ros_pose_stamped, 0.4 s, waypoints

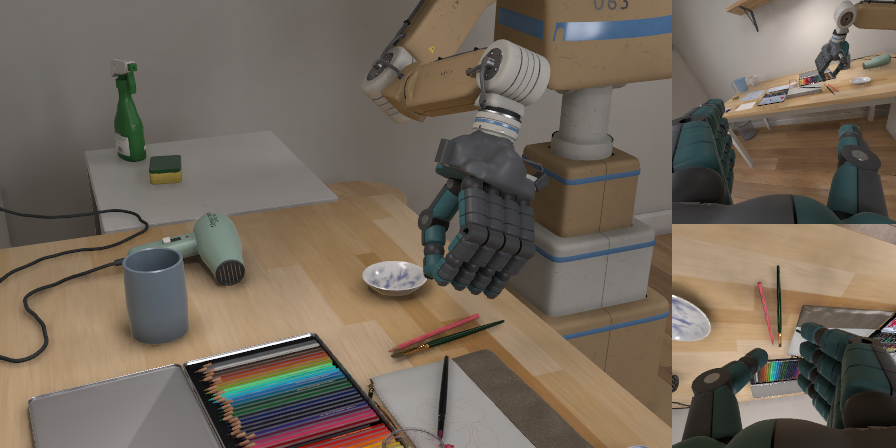R 540 -580 107, 23 -40 -89, 97 19 16, 45, tips 0 -38 180, 43 34 183, 14 34 183, -14 34 183, -43 34 183. L 662 25 207, 25 -96 -15, -94 -20 -27, 156, tips 0 97 180, 43 -93 183, 14 -93 183, -14 -93 183, -43 -93 183. Camera 1415 -1050 588, -87 30 -39, 34 94 -1
right_pose: {position: {x: 0.5400, y: -0.5796, z: 0.1074}, orientation: {x: 0.630, y: 0.739, z: -0.080, w: 0.225}}
right_gripper: {position: 0.0454}
right_thumb: {thumb_x: 0.0000, thumb_y: -0.0375, thumb_z: 0.1800}
right_index: {index_x: 0.0427, index_y: 0.0337, index_z: 0.1832}
right_middle: {middle_x: 0.0142, middle_y: 0.0337, middle_z: 0.1832}
right_ring: {ring_x: -0.0142, ring_y: 0.0337, ring_z: 0.1832}
right_little: {little_x: -0.0427, little_y: 0.0337, little_z: 0.1832}
left_pose: {position: {x: 0.6616, y: 0.0250, z: 0.2066}, orientation: {x: 0.532, y: -0.541, z: 0.565, w: 0.324}}
left_gripper: {position: 0.1564}
left_thumb: {thumb_x: 0.0000, thumb_y: 0.0966, thumb_z: 0.1802}
left_index: {index_x: 0.0427, index_y: -0.0934, index_z: 0.1834}
left_middle: {middle_x: 0.0142, middle_y: -0.0934, middle_z: 0.1834}
left_ring: {ring_x: -0.0142, ring_y: -0.0934, ring_z: 0.1834}
left_little: {little_x: -0.0427, little_y: -0.0934, little_z: 0.1834}

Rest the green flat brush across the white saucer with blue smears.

right_pose: {position: {x: 0.5537, y: -0.6005, z: 0.0824}, orientation: {x: 0.636, y: 0.757, z: -0.051, w: 0.140}}
right_gripper: {position: 0.0122}
right_thumb: {thumb_x: 0.0000, thumb_y: -0.0202, thumb_z: 0.1800}
right_index: {index_x: 0.0427, index_y: 0.0153, index_z: 0.1832}
right_middle: {middle_x: 0.0142, middle_y: 0.0153, middle_z: 0.1832}
right_ring: {ring_x: -0.0142, ring_y: 0.0153, ring_z: 0.1832}
right_little: {little_x: -0.0427, little_y: 0.0153, little_z: 0.1832}
left_pose: {position: {x: 0.6615, y: 0.0254, z: 0.2063}, orientation: {x: 0.532, y: -0.541, z: 0.565, w: 0.324}}
